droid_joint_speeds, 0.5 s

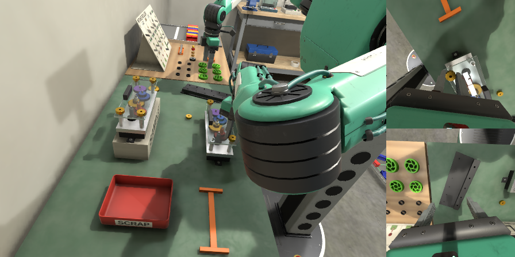R joints 115 71 -137 125 83 -66 41, 431 -366 156, 0 0 -100, -21 98 0, 80. L joints 80 35 -110 132 66 -78 -24, 355 112 105, 1 1 -100, 82 -57 0, 25. Torso joints 709. Base. Camera 519 657 552, -5 -79 -62, -99 -2 10

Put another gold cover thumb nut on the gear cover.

[0.01, 0.00, -0.01, 0.00, 0.01, 0.00, 0.00, 0.28, 0.27, -0.09, -0.28, 0.01, 0.06, 0.23, -1.82, 1.00, -0.003, 0.000, 0.000, 0.000]
